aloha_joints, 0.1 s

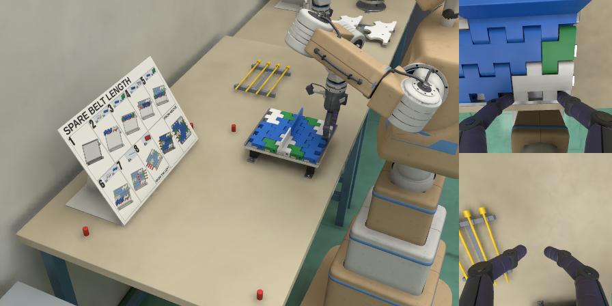R joints 122 30 -129 89 -68 27 -24, 441 -309 1002, 0 0 -100, -98 18 0, 24, tips 0 -21 146, 0 20 146. L joints 108 -10 -108 108 -65 10 -59, 266 19 930, 0 0 -100, 7 -100 0, 58, tips 0 38 146, 0 -37 146. Torso joints 524. Base. Camera -63 1286 1830, 37 -70 -61, -88 -47 0
[1.891, -0.171, -1.883, 1.888, -1.136, 0.173, -1.023, 0.46, 0.000, 0.038, 0.146, 0.000, -0.037, 0.146, 2.126, 0.528, -2.252, 1.562, -1.185, 0.464, -0.427, 0.19, 0.000, -0.021, 0.146, 0.000, 0.020, 0.146, 0.524, 0.000, 0.000, 0.000]

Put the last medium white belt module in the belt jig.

[1.890, -0.171, -1.884, 1.890, -1.135, 0.172, -1.022, 0.51, 0.000, 0.040, 0.146, 0.000, -0.042, 0.146, 2.126, 0.528, -2.252, 1.562, -1.185, 0.464, -0.427, 0.19, 0.000, -0.021, 0.146, 0.000, 0.020, 0.146, 0.524, 0.000, 0.000, 0.000]
